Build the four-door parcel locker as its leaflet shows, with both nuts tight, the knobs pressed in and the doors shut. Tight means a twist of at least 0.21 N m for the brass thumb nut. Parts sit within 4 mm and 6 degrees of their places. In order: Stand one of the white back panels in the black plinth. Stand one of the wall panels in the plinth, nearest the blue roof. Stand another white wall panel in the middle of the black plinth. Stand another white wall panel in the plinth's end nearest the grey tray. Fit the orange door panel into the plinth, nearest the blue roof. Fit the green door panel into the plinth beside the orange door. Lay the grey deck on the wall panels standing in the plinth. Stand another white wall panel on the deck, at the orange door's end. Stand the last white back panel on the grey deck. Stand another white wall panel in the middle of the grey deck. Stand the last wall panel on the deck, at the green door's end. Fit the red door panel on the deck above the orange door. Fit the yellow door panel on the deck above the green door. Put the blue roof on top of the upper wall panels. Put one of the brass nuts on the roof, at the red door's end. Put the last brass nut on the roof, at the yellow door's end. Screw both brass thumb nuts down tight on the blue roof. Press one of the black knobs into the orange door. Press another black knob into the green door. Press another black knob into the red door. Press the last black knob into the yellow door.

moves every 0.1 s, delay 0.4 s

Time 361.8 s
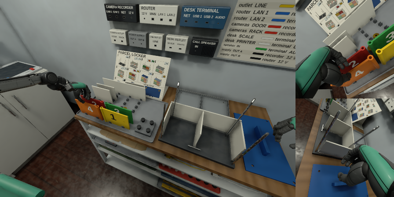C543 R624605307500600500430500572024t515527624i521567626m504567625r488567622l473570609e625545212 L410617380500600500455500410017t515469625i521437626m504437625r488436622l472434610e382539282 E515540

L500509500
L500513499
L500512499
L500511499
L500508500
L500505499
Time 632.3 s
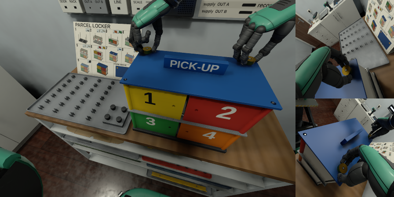C548 R568547329500600500400500492025t515525625i524565626m506566625r490540566l479539559e608514255 L497547349500600500600500490026t515475625i524434625m506434625r490459566l479461560e453491301 E515540

R501499499501554500500t504534487i497483494m499484492l501500497 L500500499500552500500t502467487i498514494m499514494r500500497
R501499500501554500500i497483493m499483492r500500497l501501497e505486472 L499499499500552500500t502466486i497516494m499515494l501500497e450505493
R500500500500553500500t503532487i497481493m499482492r500500497l501501498 L499499500501551500500i497516494m499516494r500500497
R500499500501553500500r500500497l500500498 L498499500501552500500r500500497l501499497e451516493
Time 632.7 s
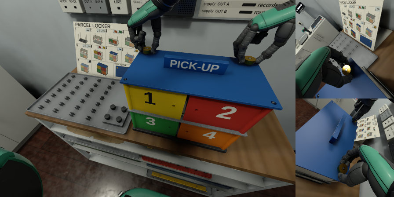C548 R568547328500600499412501547022t515527624i524564626m506565626r490540565l479539559e615513244 L497547349500600500580500441023t516474625i524436626m506436625r490459566l479461559e443487299 E515540

R500499500501554500500r500500497l500500498 L499499500500552499500t501468487
R500499500500555500500 L499499500499553499500m499516493r500500497l500500498
R500499500500555500500r500501497l500501498 L499500500500553499500l500500498e464529496
R500499500500555499500e473475528 L499500500500553499500
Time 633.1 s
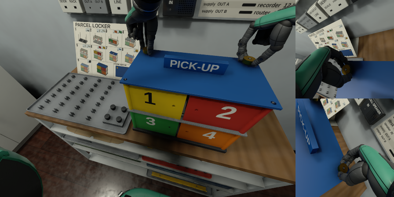C548 R568548328500600500467500594019t516529624i523563626m505564625r490540561l479540556e617508232 L498547349499600500521500402020t517471624i524437625m506436625r490459562l479461556e425489297 E515540

R501499500500555499500 L499500500500552499500t500468487r500499498l500499498
R501499500500555500500t501532487r499501499l500501498 L499500500499552499500
R501499499500555500500e461483535 L499499500500553499500
R500499499500555500500e458486534 L499499501500553499500r500499499l500499499
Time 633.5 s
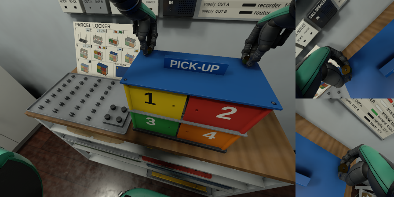C548 R569547328500600500542500591019t516529624i523563626m505564625r490540558l479540553e611498235 L498547349499600500449500414020t517471624i524437625m505437625r490460559l479460553e408499295 E515540

R500499499500554499500r500501499e458490531 L499499501499553500500
R500499499500546499500 L499500501499553500500
R500499499500535500500 L500500501499552499500t500469487r499499499e538507523
R500499499500520500500 L500499500499544499500
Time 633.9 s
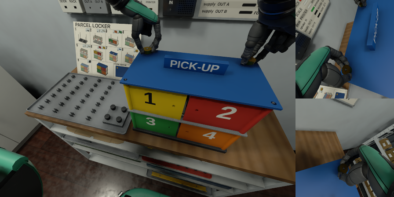C548 R569547328500600500593500536019t515528624i523563626m505564625r490541557l478541551e598490249 L497548349499600500405500470020t517471624i524437625m505437625r490459557l479459552e404509298 E515540

R500499499499508500500 L500499500499534500500
L500500500500520500500
R500499499500500500500 L500500500500509500500
hold
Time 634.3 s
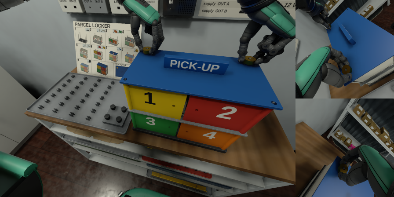C549 R569547328500600501597500478019t515529624i523562626m505564625r490542556l478541551e585488259 L497547349500600500409500541019t517471624i524437625m505437625r490458556l478458551e414514306 E515540

Lt499469487
Rt501527490i498486495m500486493r500501500 Lt498474491i498513496m500513495
Rt500510497i499495498m500494498 Lt499490497i499505498m500505498
Rt500499500i500501500m500501500r500499500 Lt500501500i500499500m500499500
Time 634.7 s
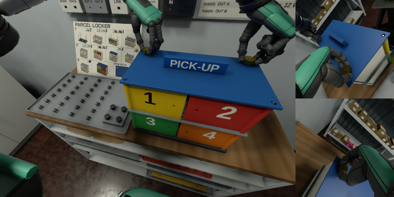C548 R569547328501600500597499474019t515529624i523562626m505564625r490542556l478541551e584489261 L497547349500600500422500562019t517471624i524437625m505436625r490457556l478458551e423515310 E515540

Rt500499500i500501500m500501500r500499500 Li500499500
Rt500499500i500502500m500502500 Lt500501500i500498500m500499500
Rt500499500i500502500m500502500 Lt500502500i500498500m500498500
Rt500496500i500505500m500505500r500500501l500500501 Lt500505500i500495500m500495500r500500501l500500501
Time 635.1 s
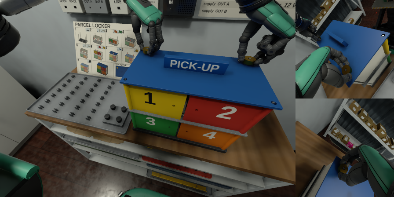C548 R569547328501600500597499474021t515528624i524563626m505564626r490543556l478541551e584489261 L497547349500600500422500562021t516472624i524436625m505436625r490457556l478458551e423515310 E515540

Rt500490500i500510500m501509500r500500503l500499503 Lt499510500i500490500m501489500r500501502l501502503
Rt500491500i500510500m501508500r500499504 Lt499508500m501491500r500502506l501503504
Rt500495500i500506500r500499507l501498505 Lr500501504l500501503
Rl500500503 Lt499501500l501502503
Rr500500504l500500503 Lr500500502l500500502
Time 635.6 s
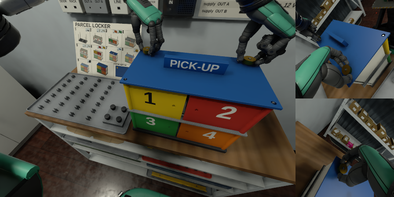C548 R569547328501600500597499474027t515525624i524567626m505568626r490542557l478541551e584489261 L497547349500600500422500562028t517475624i524433625m505432625r490457556l478458551e423515310 E515540

R500500500500499500500t500501500r500500502l500500502 L500499500500499500500
R500500500500489500500r500500502 L500499500500490500500r500500502l500500502
R500500499500477500500l501500501e512495487 L499499499500478500500r500500502
R499499499500463500500l501500501 L499499499500464500500r500500502l501500502
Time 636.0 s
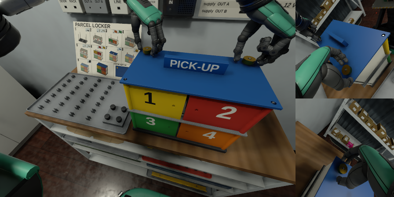C548 R569547328501600500597499474044t515517625i524576626m506576626r490540563l478540556e584489261 L497547349500600500422500562044t516483624i524424625m506424625r490459561l478461556e423515310 E515540

R499498499500453500500e529497471 L499499499500454500500r500500502e463492480
R500499499500447500500l500499501 L500499499500449500500
R501499499500445500500e539510464 L500499499500447500500r500501501
R501500499500445501500 L501499499501447499500
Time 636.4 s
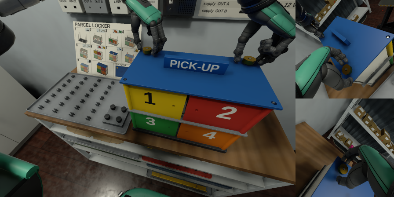C549 R569548328501600500599499489043t515518625i524576626m506576626r490540566l478540558e586488258 L497548349500600500414500550044t515483624i524424625m506424625r490459564l478461558e419515308 E515540

R500500499500445501500e538523466 L501499500501447499500e488479481
R500500499500445501500 L501499499501448500500
R500499499500445500500 L501498499500448500500
R501500500500446501500e523530481 L500499500500447500500e519470496
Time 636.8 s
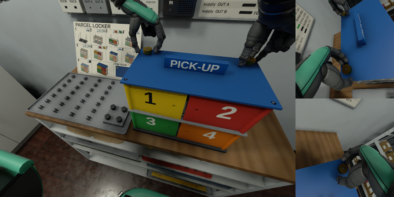C548 R569547329501600500583499556043t515518625i524576626m506576626r490540566l479539559e599489246 L497548349499600499401499485044t515483624i524424625m506424625r490459566l479461559e406511301 E515540

R501500501500446501500 L500499501501447501500
R501500501500446501500 L500500501501447501500
R501500500500445501500 L500500500500447501500e545472504
R501500500500445502500 L500500501500447501500
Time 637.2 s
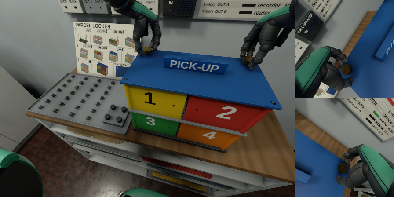C548 R568547328501600499519501598043t515518625i524576626m506576626r490540566l479539559e613500235 L497547349500600499437499422044t515483624i524424625m506424625r490460566l479461559e404503295 E515540

R500500501500445502500e493511528 L500499500500447502500e553481505
R499501501499445501500 L500500500500447501500
R499500501499446501500 L500500500500447501500e553495507
R499500500499453501500 L500501500499447501500
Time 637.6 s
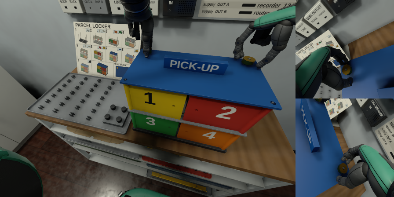C548 R569547328502600500446501584043t515518625i524576626m506576626r490540566l479539559e618510234 L497547349501600499506499400044t515483624i524424625m506424625r490460566l479461559e417491295 E515540

R499500500499464501500 L500500499499448501500
R499500499499479500500 L501500498499456501500e537509507
L500500498499466501500
L500499498499480501500
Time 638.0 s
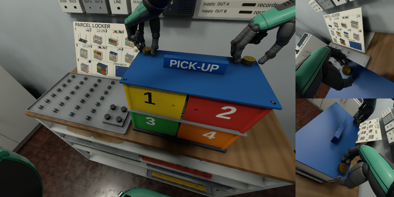C548 R569547328501600501403501524043t515518625i524576626m506576626r490540566l479539559e613514247 L497547349501600501572500430044t515483624i524424625m506424625r490460566l479461559e437486297 E515540

hold
L500500499500499500500
L500500500
Rt500503500i500497500m501497500 Lt500498500i500502500m501502500
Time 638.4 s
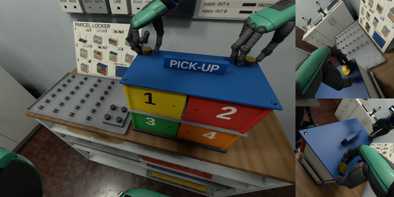C549 R568547328500600501401500489043t515518625i524576626m506576626r490540566l479539559e608515255 L497547349500600501599500485044t515483624i524424625m506424625r490460566l479461559e452489300 E515540

Rt500505500i500494500m501494500 Lt500495500i500505500m501505500
Rt500505500i500494500 Lm500505500
Rt500505500i500493500m500494500 Lt500496500i500505500m500505500
Rt500504500i500493500m500494500 Lt500496500i500504500m500505500
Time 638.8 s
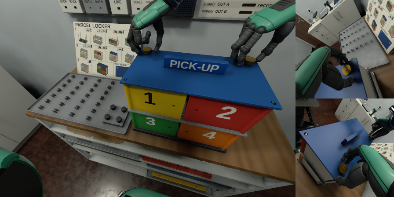C548 R568547328500600500401500490043t515518625i524576626m506576626r490540566l479539559e608515255 L497548349500600500600500492044t515483624i524424625m506424625r490460566l479461559e453490301 E515540

Rt500505500i500493500m500494500 Lt500496500i500504500m500505500
Rt500505500i500493500m500494500 Lt500496500i500504500m500505500
Rt500505500i500498499m500498499 Lt500496500i500504500m500505500
Rt501511497i499493497m499494497r500500499 Lt500496500i500504500m500505500
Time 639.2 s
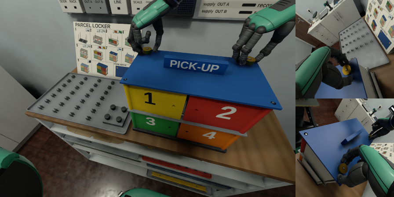C548 R568547328500600500401500490031t515523625i524569626m507570626r490540566l479539559e608515255 L497547349500600500600500492034t515478624i524429625m506429625r490460566l479461559e453490301 E515540

Rt502524492i498487495m499488494r500500497l501501498 Lt500501500i500505500m500505500
Rt504534486i497481493m499483492 Lt500494498i499502499m500503498
Rt504532487r500500497l501500497 Lt501481494i498508497m499508495r500499498l500499498
Rt504533486i496481493m499484493r500500497l500500498 Lt503468488i498513495m499513493r500500497
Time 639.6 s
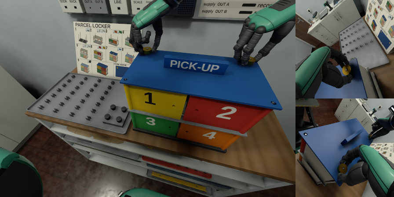C548 R568547328500600500401500490023t515526625i524564626m507565626r490540566l479539559e608515255 L497547349500600500600500492025t515474625i524434625m506435625r490460566l479461559e453490301 E515540

Rr500500497l500500498 Lt504467487i498515495m499515493r500500497l501500497
Rt504532487r500500497l500500498 Lr500500497l501499498
Li497516495r500500497l501499498
Ri498480493r500500497l500501498 Lr500500497l500500498
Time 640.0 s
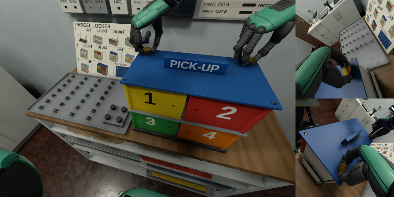C548 R568548328500600500401500490020t515528624i525563625m506563625r490540563l479540557e608515255 L497547349500600500600500492022t515473624i524436625m506437625r490460565l479461559e453490301 E515540

Lr500500497l500500498
R500499500500501500500r500501497l500501498 L499499500500501500500
R500499500500510500500e505497492 L499499500500510500500i498516494r500499497l500499498
R500499500500522500500 L499499500500521500500
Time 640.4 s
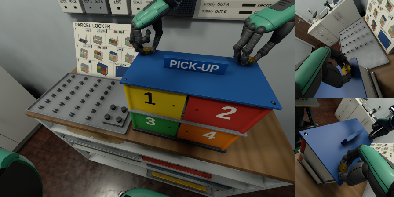C548 R568548328500600500401500490020t514529624i523564625m505563625r490540560l479539554e608515255 L497548349500600500600500492020t514471624i524436625m506437625r490460562l479460556e453490301 E515540

R500499499500537500500r499501499l500501499 L499500500500535500500
R500500499500548500500e520495462 L499500501500546500500r500499499l500499498
R500499499501554500500 L500500501500551500500e458493491
R500499499501555500500 L500500500500552500500
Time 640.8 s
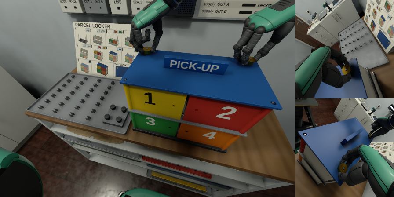C548 R568548328500600500400500495019t514529624i525564626m505563625r490541557l478541552e609515254 L497548349500600500599500487020t514471624i523436625m506437624r490460559l479460553e452489300 E515540

R500500499501554500500 L500499500500552500500m500514494r500499499
R500500500500553500500e500482479 L500499501500551499500e450510493
R500500500500554500500 L500499500500551499500
R499500500500555500500 L500499500500552500500
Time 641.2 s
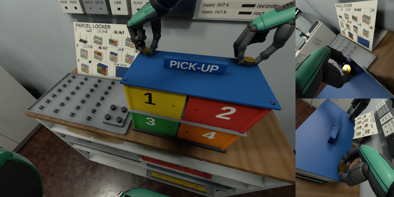C548 R569548329501600500415501553019t514529624i525563626m505563625r490542556l478542551e616513241 L497548349500600500576500435020t515472624i524436625m506438624r490458557l478458551e440486298 E515540

R499500500500555499500e482470509 L501499500500552500500e458526496
R500500500500555499500t507532486i496480492r500501499 L501499500500552500500
R500500500500555499500e473474528 L501499499500552499500
R500500500500555499500 L500500499500553499500
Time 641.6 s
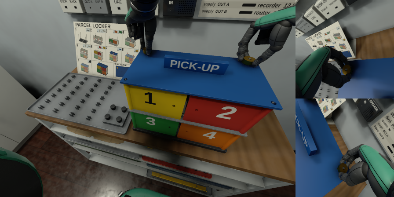C548 R569547328500600499474500597019t513529624i525563626m505563625r490542556l478542551e617506232 L497547349500600500513500401020t515471624i524436625m506438625r490458556l478458551e420490296 E515540

R500500499500556499500 L500500499500553500500
R500500499500556499500 L500499499500553500500
R500500500500555499500e458487536 L500499499500553500500e512517516
R500499500499554499500e457491534 L500500498500553500500
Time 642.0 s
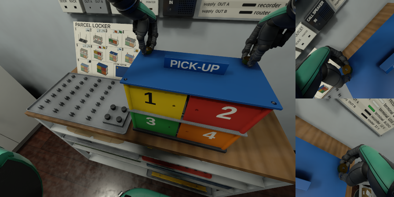C548 R569548328499600500548500588019t513528624i525563626m505562625r490542556l478542551e609495238 L497548349499600500443499418020t515471624i524436625m506437625r490458556l478458551e406501295 E515540

R499499500499548499500m501486494 L500499498500553500500
R499499500499538499500 L500499499499552500500
R500499500500523500500 L500499499499546500500e536505518
L500499498500536500500
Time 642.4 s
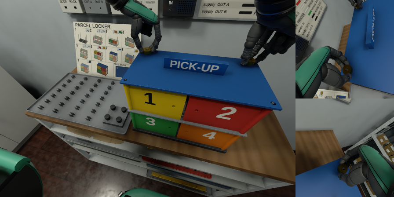C548 R569548328499600501596500529019t514528624i525563625m505562625r490543556l478542551e595489252 L497548349499600500403499477019t515471624i524436625m506437625r490458556l478458551e405511299 E515540

L499499498500522500500
R499499500t508533486
hold
hold
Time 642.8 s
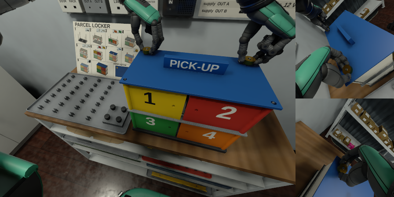C549 R568548328500600500597500476019t513528624i525562625m506562625r490543556l478542551e585489260 L497547349500600500411500546019t515471624i524436625m506437625r490458556l478458551e418515308 E515540

R499499499 L499499499500500500500
hold
hold
Lt506469488i497517494r499499500
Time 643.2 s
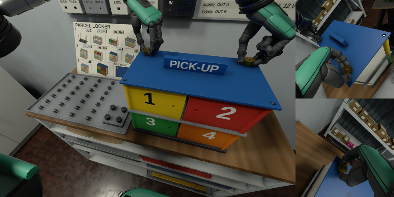C548 R568548328500600500597500475019t513528624i525563625m506562625r490543556l478542551e584489261 L497548349501600499422501562019t514471624i524436625m506437625r490458556l478458551e423515310 E515540

Rt508533486i496480492m499486494 L499499499500500500500
hold
hold
hold
Rt506528490i496483494m500489495 Lt504475491i498514495m499512495
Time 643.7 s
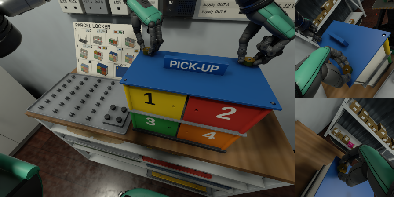C548 R568548328500600500597500475019t514528624i525563625m506562625r490543556l478542551e584489261 L498548349501600499422502563019t514471624i524436625m506437625r490457556l478458551e423515310 E515540

Rt502511497i498493498m500496498 Lt502490497i499505498m500505498
Rt500499500i500501500m500501500 Lt500501500i500499500m500499500
Rm500501500 Lt500501500i500499500
Rt500498500i500501500m500502500 Lt500501500i500498500m500498500
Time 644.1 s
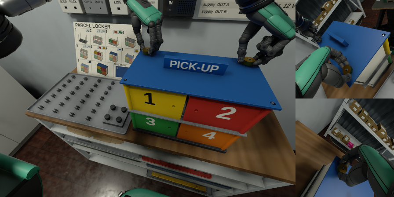C548 R568548328500600500597500475019t515528624i525563625m506562625r490543556l478542551e584489261 L498548349501600499422502563020t515471624i523436625m506437625r490457556l478458551e423515310 E515540

Rt500498500i500502500m500502500 Lt500501500i500498500m500498500
Rt500496500i500505500m500505500r500500501l500500501 L500500500t501504500i500495500m500494500r500501501l500500501
R500500499t500492500i500511499m500512500r500500503l501498503 Lt501510500i500490500m500488499r500502503l500502504
Ri499509499r500497505l501497504 Lt501508500i500493500m500490500r501503505l501503504
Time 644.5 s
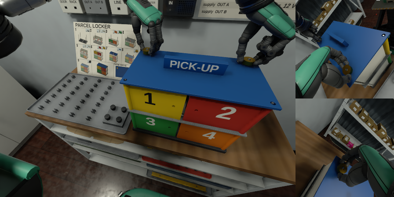C548 R568548328500600500597500475023t515526624i525565626m506564625r490543556l478542551e584489261 L498548349501600499422502563024t514474624i523434625m506436625r490457556l478458551e423515310 E515540

Rm500507500r500498506l500499503 Lt500505500i500496500r500501506l500501504
Rr500499503l500500502 Lm500499500r500500504l501500502
Rr500500502l500500502 Lr500500504l500500502
R500499500500499500500r500500502 L500500500500499500500r500500502
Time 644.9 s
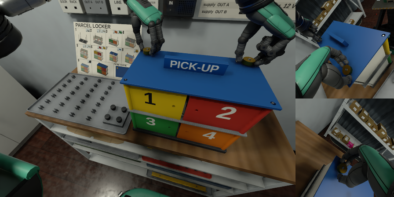C548 R568548328500600500597500475033t515522624i525571626m506570626r490542557l478541552e585489261 L498548349501600499422502563034t515478624i523428625m506429625r490458557l478459552e424515310 E515540

R500499500500490500500l501500502 L500500499501489501500r500500502l500500502
R500499501500478500500r500500502 L499500499501477502500r500500502
R500500500500463500500r500500502l501500502 L498499499501464501500l501500502e467496485
R500500499500452500500r500500502l500500502 L499498499500454500500
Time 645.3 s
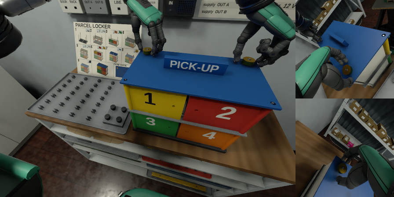C548 R569548328500600500597500475044t515517624i524576625m506577626r490540562l478540556e585489261 L498548349501600499422502563044t515483624i523425625m506424625r490459563l478460556e424515310 E515540

R500499499500447500500e535503466 L500498498500449499500e463489477
R501499499500446500500l500500501 L500499498500447499500l500500501
R501499500501445500500e538516464 L500499499501447500500
R501499500501445500500 L501499500501447500500
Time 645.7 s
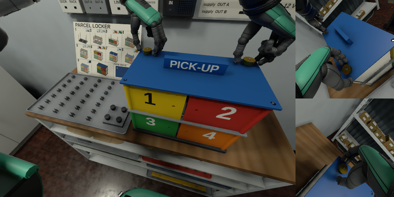C548 R569548328500600500600500503044t515517624i524576625m506577626r490540565l479539558e589489257 L497548349499600500407499538044t515483624i523425625m506424625r490460566l478460558e416515307 E515540

R500499500500445500500 L501499500501448500500
R500500499500445501500e528530474 L501500500501448500500e509472491
R500500500500445501500 L501499500501448500500
R501500500500446501500 L500499500501447500500
